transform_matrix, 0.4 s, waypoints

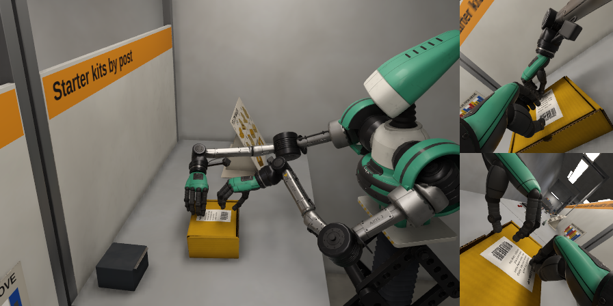R 610 -145 92, 6 37 -93, 4 93 38, 0, tips 14 47 122, 22 51 126, 4 48 124, -12 51 122, -28 52 109. L 516 -136 120, 37 -4 -93, -92 11 -37, 26, tips 15 -26 124, 21 -67 125, 4 -67 125, -12 -68 122, -28 -70 109. Base. Camera 648 1073 809, -10 -92 -38, -99 11 0
right matrix: -0.997 0.041 0.060 0.610 0.061 0.925 0.375 -0.145 -0.040 0.378 -0.925 0.092; gripper: 0.000; thumb: 0.014 0.047 0.122; index: 0.022 0.051 0.126; middle: 0.004 0.048 0.124; ring: -0.012 0.051 0.122; little: -0.028 0.052 0.109
left matrix: -0.118 -0.921 0.371 0.516 -0.993 0.110 -0.044 -0.136 0.000 -0.373 -0.928 0.120; gripper: 0.026; thumb: 0.015 -0.026 0.124; index: 0.021 -0.067 0.125; middle: 0.004 -0.067 0.125; ring: -0.012 -0.068 0.122; little: -0.028 -0.070 0.109
base: 0.000 0.000 0.000

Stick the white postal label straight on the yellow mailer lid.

right matrix: -0.997 0.051 0.065 0.575 0.072 0.925 0.373 -0.143 -0.041 0.377 -0.925 0.107; thumb: 0.016 0.056 0.118; index: 0.020 0.042 0.122; middle: 0.004 0.046 0.123; ring: -0.012 0.050 0.122
left matrix: -0.119 -0.896 0.427 0.515 -0.993 0.108 -0.049 -0.059 -0.002 -0.430 -0.903 0.156; ring: -0.012 -0.067 0.121
